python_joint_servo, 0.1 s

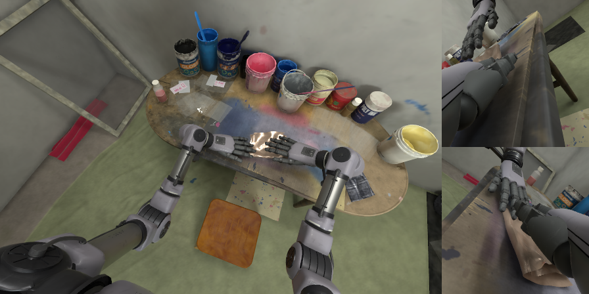R joints 29 -1 81 50 -97 -70, 558 -106 514, 4 24 -97, 12 96 25, 30, tips 56 104 74, 30 143 96, 5 153 102, -20 145 98, -44 122 85. L joints 13 1 95 52 -84 -65, 507 111 464, 12 -29 -95, -32 89 -32, 29, tips 56 -104 74, 30 -143 97, 5 -154 101, -20 -144 98, -44 -122 85. Torso joints 106. Base. Camera 216 25 1197, 39 18 -91, 42 -91 0
right.servo_j([0.510, -0.016, 1.417, 0.877, -1.692, -1.213])
right.gripper.move(0.030)
right.move_thumb(0.056, 0.104, 0.074)
right.move_index(0.030, 0.143, 0.096)
right.move_middle(0.005, 0.153, 0.102)
right.move_ring(-0.020, 0.145, 0.098)
right.move_little(-0.044, 0.122, 0.085)
left.servo_j([0.221, 0.012, 1.650, 0.899, -1.464, -1.137])
left.gripper.move(0.029)
left.move_thumb(0.056, -0.104, 0.074)
left.move_index(0.030, -0.143, 0.097)
left.move_middle(0.005, -0.154, 0.101)
left.move_ring(-0.020, -0.144, 0.098)
left.move_little(-0.044, -0.122, 0.085)
torso.move(0.106)
base.move(0.000, 0.000, 0.000)

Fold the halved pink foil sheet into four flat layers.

right.servo_j([0.506, -0.017, 1.424, 0.877, -1.694, -1.210])
right.move_ring(-0.020, 0.144, 0.098)
left.servo_j([0.224, -0.008, 1.637, 0.829, -1.491, -1.128])
left.gripper.move(0.015)
left.move_thumb(0.056, -0.103, 0.074)
left.move_index(0.029, -0.136, 0.104)
left.move_middle(0.005, -0.141, 0.114)
left.move_ring(-0.019, -0.140, 0.103)
